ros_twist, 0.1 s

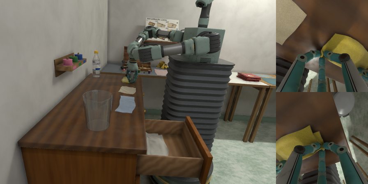R 475 -247 169, 0 0 -100, -86 -52 0, 10, tips 0 -14 146, 10 6 147, -11 7 147. L 471 -98 169, 1 0 -100, 87 -49 1, 10, tips 0 13 146, 11 -6 147, -12 -7 147. Base. Camera 487 1192 565, -5 -94 -35, -100 3 7

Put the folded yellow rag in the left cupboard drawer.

right_twist: {linear: {x: 0.005, y: 0.004, z: 0.001}, angular: {x: 0.00, y: 0.00, z: 0.00}}
right_gripper: {position: 0.000}
right_thumb: {thumb_x: 0.000, thumb_y: 0.016, thumb_z: 0.002}
right_index: {index_x: -0.024, index_y: -0.009, index_z: -0.007}
right_middle: {middle_x: 0.017, middle_y: -0.007, middle_z: -0.007}
left_twist: {linear: {x: 0.007, y: -0.007, z: 0.002}, angular: {x: 0.00, y: 0.00, z: 0.00}}
left_gripper: {position: 0.000}
left_thumb: {thumb_x: 0.000, thumb_y: -0.013, thumb_z: -0.009}
left_index: {index_x: -0.014, index_y: 0.008, index_z: -0.009}
left_middle: {middle_x: 0.021, middle_y: 0.006, middle_z: -0.008}
cmd_vel: {linear: {x: 0.000, y: 0.000}, angular: {z: 0.00}}
